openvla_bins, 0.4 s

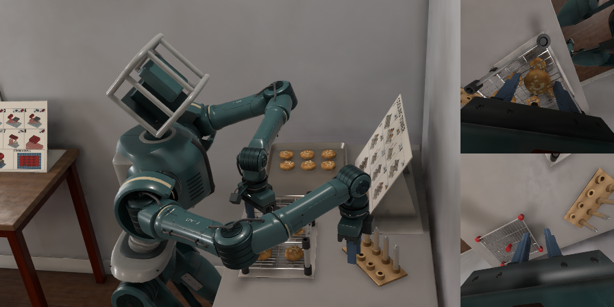R 299 242 1445, 11 87 49, 43 -48 76, 29. L 83 196 1671, 11 87 49, -58 -34 74, 68. Base. Camera 1127, -11 -87 -49

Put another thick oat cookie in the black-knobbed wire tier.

128 128 128 128 128 128 66 129 90 123 128 128 128 157 128 128 128
